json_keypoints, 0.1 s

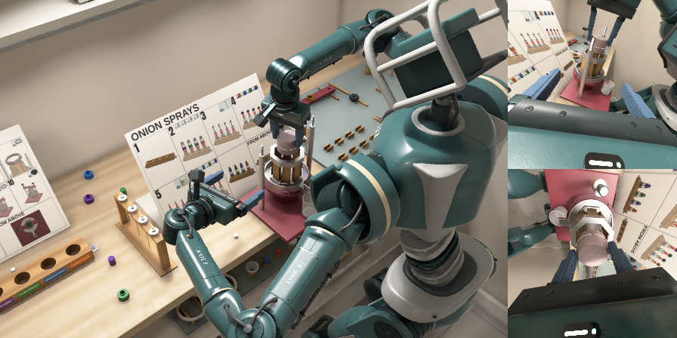R 366 93 223, 9 -16 -98, 94 33 3, 56. L 327 282 203, 25 -95 -21, -97 -25 0, 109. Base. Camera -398 806 1057, 58 -46 -67, -64 -77 -3
{"right": {"points": [355.3, 112.1, 340.7, 329.9, 80.4, 221.5, 401.9, 105.5, 224.0]}, "left": {"points": [297.7, 395.9, 227.7, 265.0, 266.1, 203.0, 389.4, 298.3, 203.0]}, "base": [0.0, 0.0, 0.000]}

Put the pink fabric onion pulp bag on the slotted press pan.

{"right": {"points": [356.2, 111.1, 337.7, 332.7, 80.1, 218.6, 401.1, 103.9, 220.9]}, "left": {"points": [297.6, 396.1, 227.7, 264.9, 266.3, 203.0, 389.3, 298.6, 203.0]}, "base": [0.0, -0.1, 0.000]}
